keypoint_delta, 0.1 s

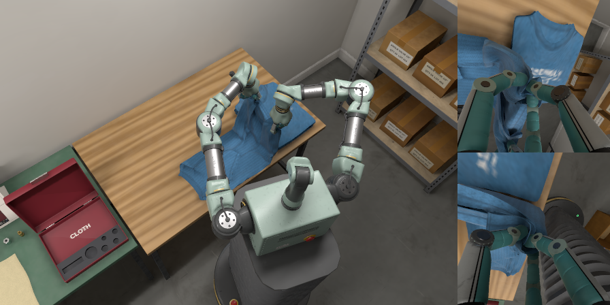R 250 1417 945, 2 100 1, 40 0 -92, 14, tips 0 -18 143, -9 -5 140, -16 8 143. L 131 1386 1108, 15 94 31, 10 -33 94, 12, tips 0 -5 144, 15 -10 143, -15 -11 144. Base. Camera 2445, 2 87 50, 100 -2 0

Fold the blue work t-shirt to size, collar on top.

R470499476504500508508501500t500520489i478488476m527486481 L463490476503503496501504481t500479483i474516482m527518479 B500500500
